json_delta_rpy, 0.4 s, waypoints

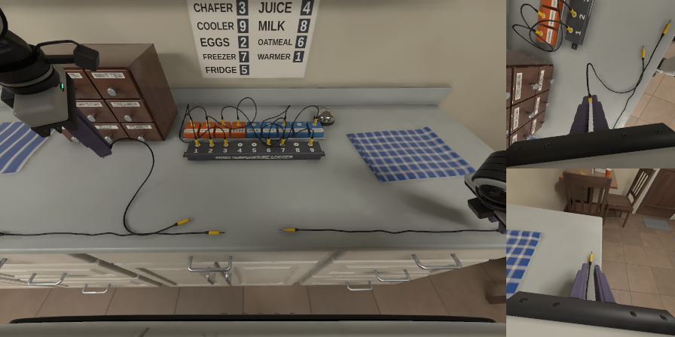R 316 -579 49, 0 -70 -71, -100 1 0, 17. L 446 343 168, 17 11 -98, -87 -45 -20, 9. Base. Head 0 50. Camera 147 0 451, 64 0 -77, 0 -100 0

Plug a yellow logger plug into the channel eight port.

{"right": {"position": {"x": 0.1, "y": -0.1, "z": -0.4}}, "left": {"position": {"x": 49.1, "y": -147.9, "z": 11.2}, "rotation": {"roll": -13.9, "pitch": -6.3, "yaw": 7.5}, "grip": 0.00}, "base": {"forward": -0.1, "left": 0.0, "turn_left": 0.0}}
